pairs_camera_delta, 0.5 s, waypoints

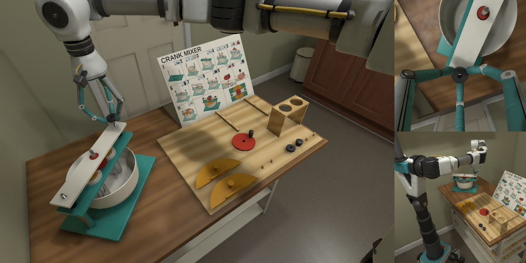R -263 -45 634, 5 71 70, -94 -21 28, 25, tips 0 -19 199, 17 9 199, -17 9 199. Base. Camera 616, -5 -72 -70

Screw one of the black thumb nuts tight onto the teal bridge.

position x=+0 y=+7 z=+7 rotation rx=-0.1 ry=+0.4 rz=+0.5 grip=-15 thumb thumb_x=+0 thumb_y=+12 thumb_z=-4 index index_x=-13 index_y=-10 index_z=-5 middle middle_x=+13 middle_y=-9 middle_z=-5 | base forward=+0 left=+0 turn_left=+0.0
